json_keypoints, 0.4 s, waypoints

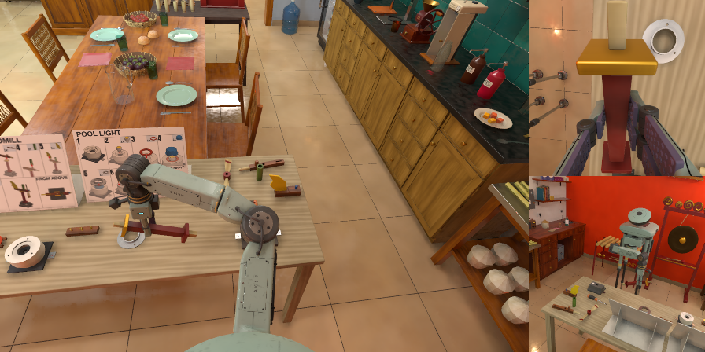R 698 250 197, -6 6 -100, 100 6 -6, 23. Base. Camera 137 11 1020, 67 -15 -73, -15 -99 7
{"arm": {"points": [705.7, 242.7, 316.4, 676.8, 248.9, 198.1, 719.9, 251.6, 195.6]}, "base": [0.0, 0.0, 0.000]}

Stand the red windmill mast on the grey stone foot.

{"arm": {"points": [732.6, 45.0, 344.5, 711.3, 99.1, 239.0, 731.7, 100.2, 237.4]}, "base": [0.0, -0.1, 0.000]}
